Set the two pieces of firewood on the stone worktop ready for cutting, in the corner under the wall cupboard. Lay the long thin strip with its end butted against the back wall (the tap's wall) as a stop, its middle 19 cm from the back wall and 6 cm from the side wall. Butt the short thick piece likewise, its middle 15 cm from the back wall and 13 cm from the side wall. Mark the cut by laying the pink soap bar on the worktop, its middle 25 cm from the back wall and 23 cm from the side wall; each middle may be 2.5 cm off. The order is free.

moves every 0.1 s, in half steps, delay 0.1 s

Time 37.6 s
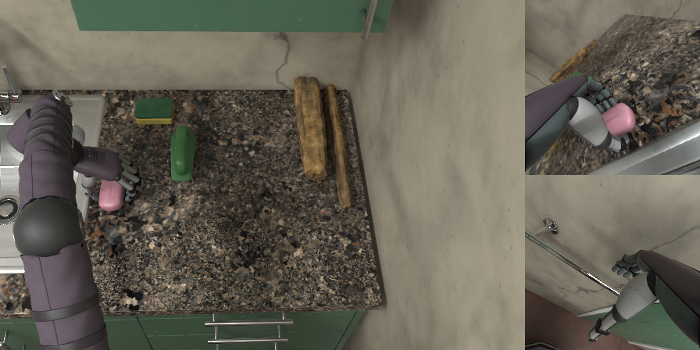C557 R549709248500600500600500504114t515476637i521609641m504609641r487610636l472611618e470647170 L419771408505600500400505496058t515496639i521423640m504422640r488421636l473417621e424679337

Lt500497500i500505500m500505500r500505500l500504500
Lt500499500i500505500m500505500r500505500l500504500
Lt500497500i500501500m499500500r500505500l500508500
Lt500489499i499504499m500501499
Lt500481498i499508498m500503499r500503499
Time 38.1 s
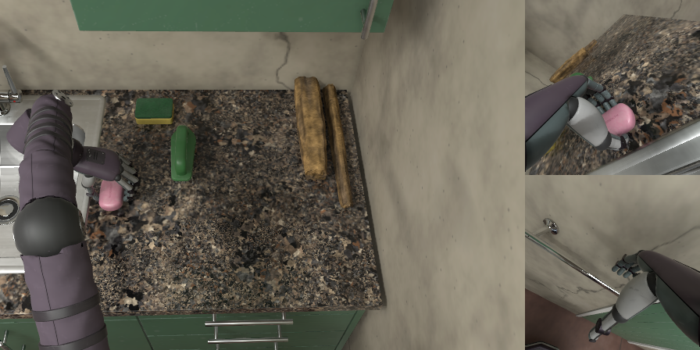C557 R549709248500600500600500504114t515476637i521609641m504609641r487610636l472611618e470647170 L419771408505600500400505496052t516494640i521427641m504426641r488428636l473425621e424679337

Lt500481498i499510497m500505498r500504499
Lt500480497i500513497m500508498l500503500
Li500513497
hold
Lt499481498
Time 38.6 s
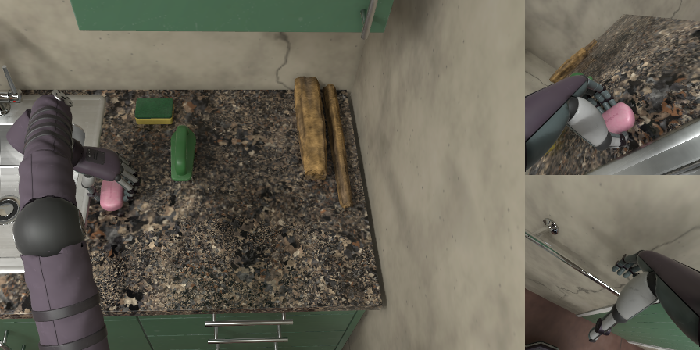C557 R549709248500600500600500504114t515476637i521609641m504609641r487610636l472611618e470647170 L419771408505600500400505496048t516491640i521427640m504427640r487428636l473430621e424679337

hold
hold
L501488498
L501476498
L505458497
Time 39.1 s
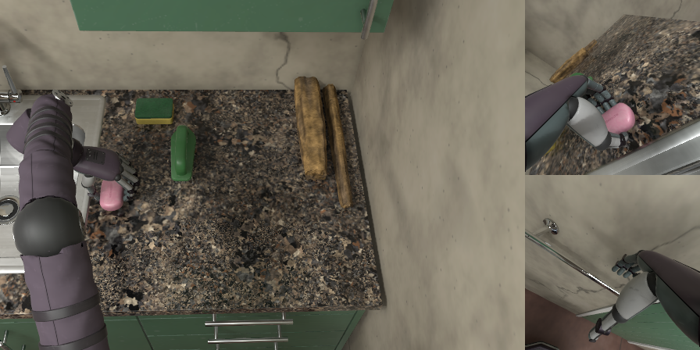C557 R549709248500600500600500504114t515476637i521609641m504609641r487610636l472611618e470647170 L419770408505600500400505496049t516491640i521428640m504428640r487429636l473430621e424678337

L508446494
L512444493
L512450493
L510466495t498480497m500506499
hold
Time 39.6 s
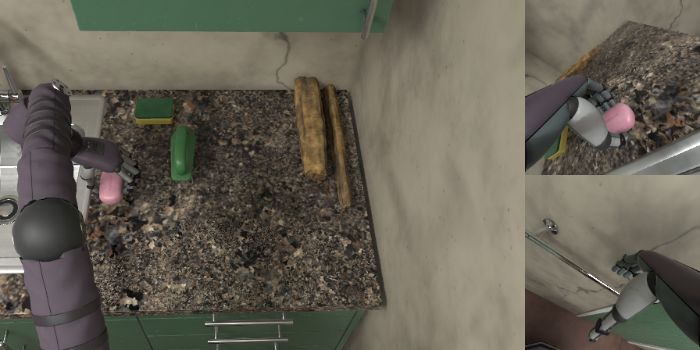C557 R549709248500600500600500504114t515476637i521609641m504609641r487610636l472611618e470647170 L421761407505600500400505496049t516491640i521428640m504428640r487429636l473430621e426674334

hold
hold
hold
L514494494
L535490490
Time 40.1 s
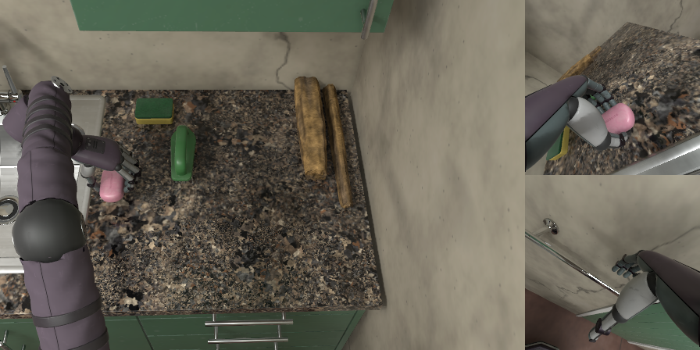C557 R549709248500600500600500504114t515476637i521609641m504609641r487610636l472611618e470647170 L421760407505600500400505496049t515491640i521428640m504427641r487428636l473430621e427673334

L568484481
L599480476
L623476473
L637478477
L643482483
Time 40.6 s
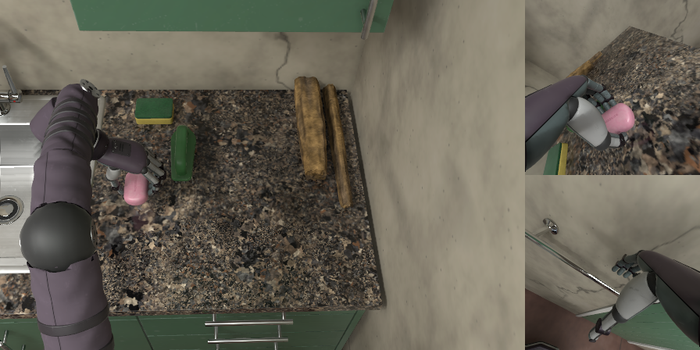C557 R549709248500600500600500504114t515476637i521609641m504609641r487610636l472611618e470647170 L438757404505600500400505496049t515491640i521428640m504427641r487428636l473430621e433667329

L647488492
L647492505
L645496519
L640500536
L635502551
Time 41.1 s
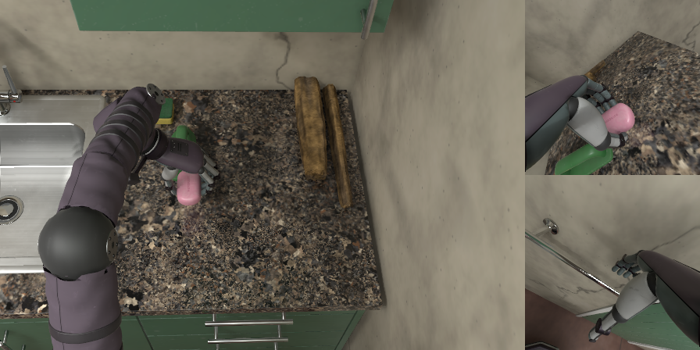C557 R549709248500600500600500504114t515476637i521609641m504609641r487610636l472611618e470647170 L468755405504600500400504496049t515491640i521428640m504427641r487428636l473430621e441663325

L629504564
L624506575502500499500e533564562
L621508583
L616512587
L612514586
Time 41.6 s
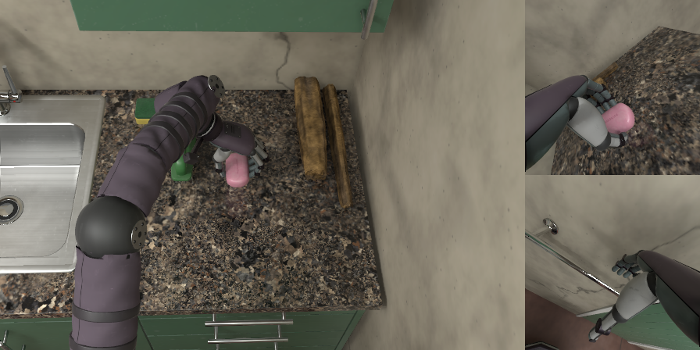C557 R549709248500600500600500504114t515476637i521609641m504609641r487610636l472611618e470647170 L494757419505600500400505496049t515491640i521428640m504427641r487428636l473430621e448674336

L603522581
L583540563
L560560543
L533562522
L515550511
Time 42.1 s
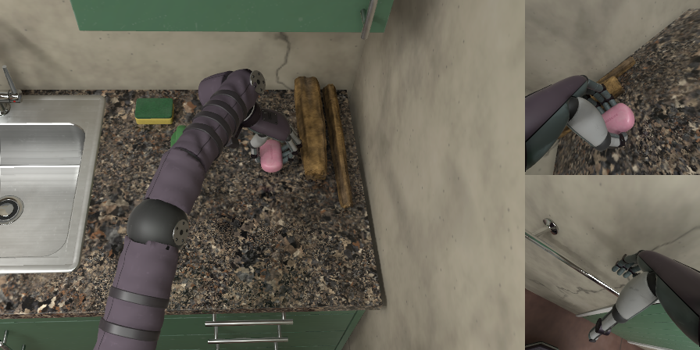C557 R549709248500600500600500504114t515476637i521609641m504609641r487610636l472611618e470647170 L513765433505600500400505496049t515491640i521428640m504427641r487428636l473430621e460696348

L503530503
hold
hold
hold
hold
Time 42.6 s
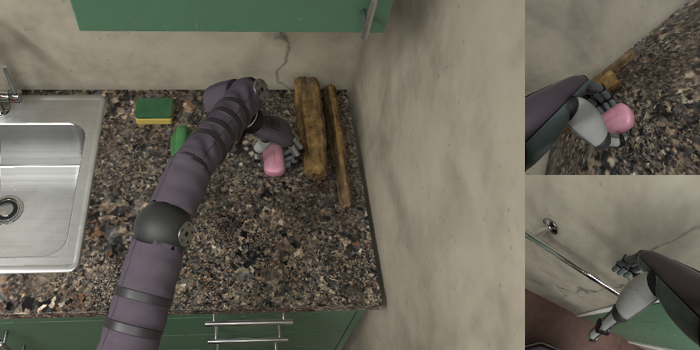C557 R549709248500600500600500504114t515476637i521609641m504609641r487610636l472611618e470647170 L514771434505600500400505496049t515491640i521428640m504427641r487428636l473430621e462701350

hold
hold
hold
L497496497
hold
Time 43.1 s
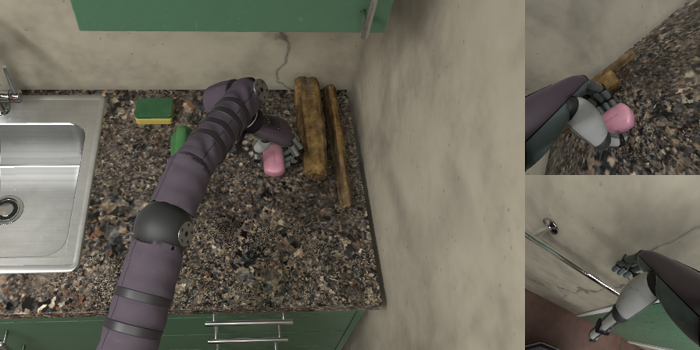C557 R549709248500600500600500504114t515476637i521609641m504609641r487610636l472611618e470647170 L514771434505600500400505496049t515491640i521428640m504427641r487428636l473430621e462701350

hold
hold
Lt499485499i500508499m501505499
Lt500495500i500503500m500502500r500501500
Lt500501500i500499500m500499500r500499500l500499500
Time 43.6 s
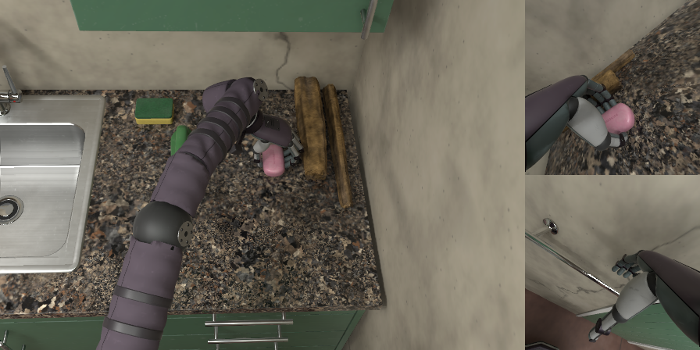C557 R549709248500600500600500504114t515476637i521609641m504609641r487610636l472611618e470647170 L514771434505600500400505496049t515492640i521428641m504427641r487428636l473430621e462700350

Lt500503500i500497500m500497500r500496500l500496500
Lt500504500i500495500m500495500r500495500l500494500
Lt500511499i500487499m500487499r500486499l500483500
Lt500508500i500489500m500490500r500488499
Lt500504500i500493500r500492499l500489499
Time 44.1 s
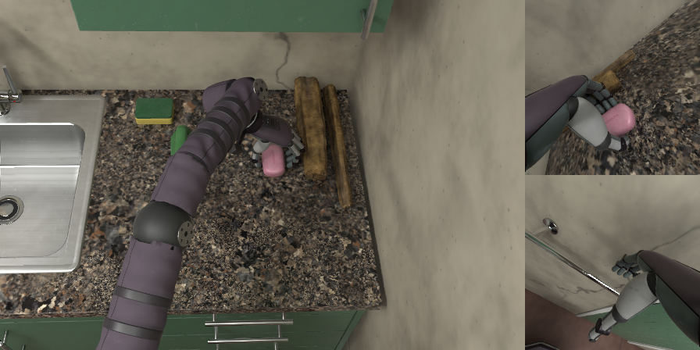C557 R549709248500600500600500504114t515476637i521609641m504609641r487610636l472611618e470647170 L514771434505600500400505496068t515501640i521418640m504418641r487418636l473418621e462700350

L497494497t500499500m500499500
L497482497
L497466495t500500499m500499500l500498500
L497444491t500501500r500499500
L494424479t500506500i500495500m500494500r500495500l500495500
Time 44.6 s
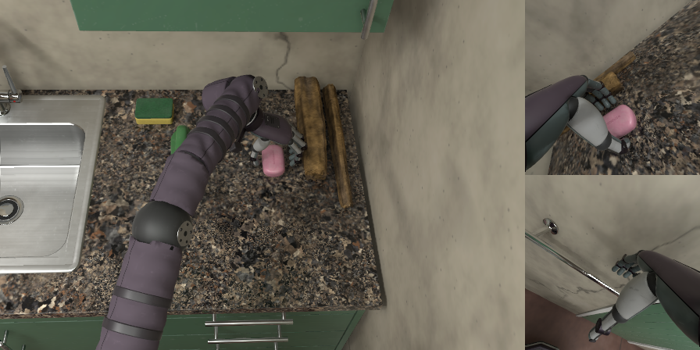C557 R549709248500600500600500504114t515476637i521609641m504609641r487610636l472611618e470647170 L514768434505600501400505496072t515502639i521414641m504414641r487414636l473411620e462700350

L483414453m500495500l500495500
L472412427t500505500i500494500m500495500r500495500l500495500
L462414405t500507500i500493500m500494500r500493500l500496501
L457418393l500495500
L456422391t500508500i500491500m500491500r500491500l500494501
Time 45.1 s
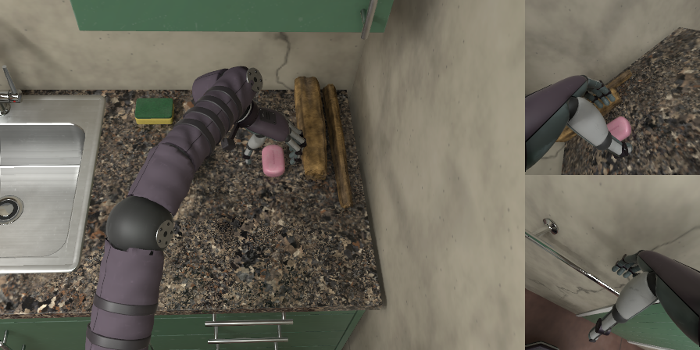C557 R549709248500600500600500504114t515476637i521609641m504609641r487610636l472611618e470647170 L510751422505600501400505496090t515511640i521406641m504406641r487405636l473403621e456682341

L458428396i500495500m500494500r500495500l500493500
L467440415t500504500i500494500m500493500r500494500l500491499
L475456438t500503500l500496499
L486474464m500498500l500499500
hold
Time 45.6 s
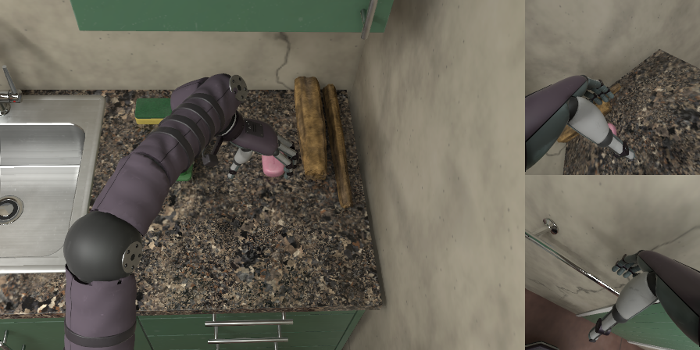C557 R549709248500600500600500504114t515476637i521609641m504609641r487610636l472611618e470647170 L503739405505600501400505496107t515519639i521397641m504397641r487396636l472393620e449662324

hold
hold
hold
hold
hold
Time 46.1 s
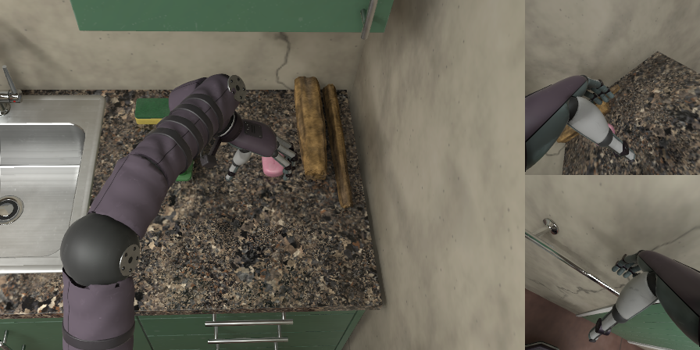C557 R549709248500600500600500504114t515476637i521609641m504609641r487610636l472611618e470647170 L502738404505600501400505496107t515519639i521397641m504397641r487396636l472394621e449661322

hold
hold
hold
hold
hold
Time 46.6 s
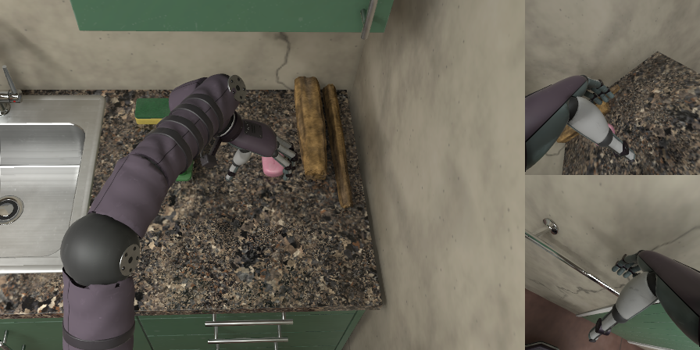C557 R549709248500600500600500504114t515476637i521609641m504609641r487610636l472611618e470647170 L503738404505600500400505496107t515519639i521397641m504397641r487396636l472394621e449661322

hold
hold
hold
hold
hold
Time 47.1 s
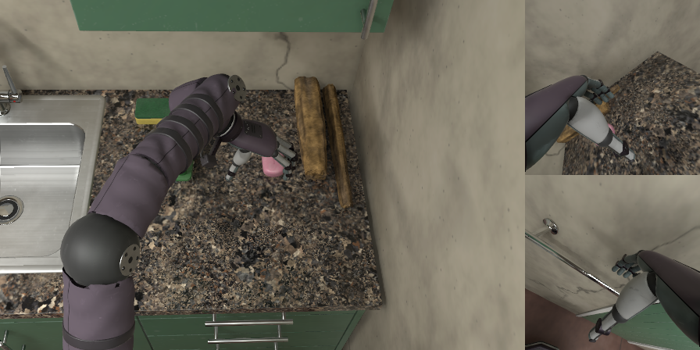C557 R549709248500600500600500504114t515476637i521609641m504609641r487610636l472611618e470647170 L503738404505600500400505496107t515519639i521397641m504397641r487396636l472394621e449661322

done
